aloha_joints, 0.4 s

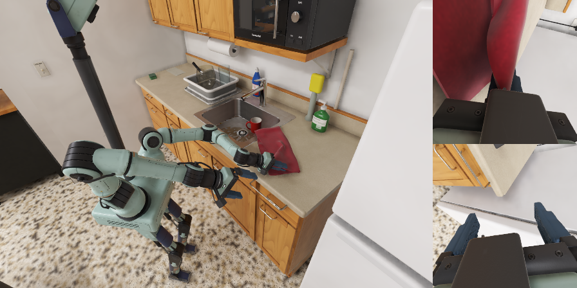R joints 15 7 25 122 -141 2 23, 478 -109 1070, 74 34 -57, 52 24 82, 94. L joints 38 89 83 94 15 -70 -18, 647 149 918, 90 15 -41, 40 7 91, 8. Torso joints 336. Camera 510 -637 1706, -18 76 -63, 98 15 -10
[0.670, 1.553, 1.457, 1.636, 0.253, -1.217, -0.318, 0.08, 0.269, 0.123, 0.436, 2.128, -2.459, 0.030, 0.395, 1.00, 0.336]

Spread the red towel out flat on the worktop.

[0.670, 1.553, 1.457, 1.637, 0.254, -1.216, -0.318, 0.24, 0.269, 0.123, 0.437, 2.128, -2.459, 0.030, 0.395, 1.00, 0.336]
